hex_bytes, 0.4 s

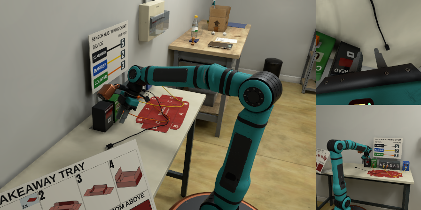R -145 681 1178, -37 91 -20, 50 1 -87, 34. Base. Camera 767, 2 45 89, 100 -5 0

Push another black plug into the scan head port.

5F5A88A2B6D07D95B7B11800800800
